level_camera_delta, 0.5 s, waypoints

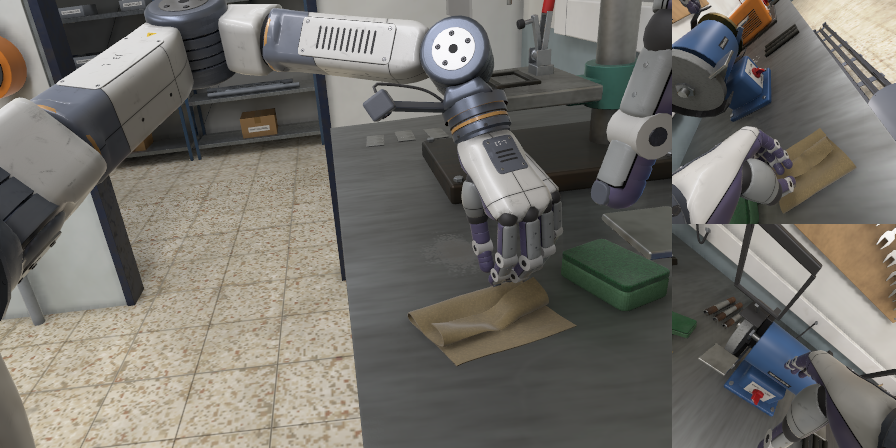R 158 81 194, 0 100 0, 100 0 4, 96, tips 15 -12 123, 21 106 124, 4 106 125, -13 107 122, -28 104 102. L 134 297 497, -3 100 9, -35 -9 93, 9, tips 15 -35 125, 21 -59 125, 4 -58 125, -13 -59 122, -28 -61 110. Camera 355, -5 42 91, 99 11 0

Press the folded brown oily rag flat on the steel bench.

R500500501500500500500 L497533511470500489491t501491497i500504499m501504499r500504500l500502500
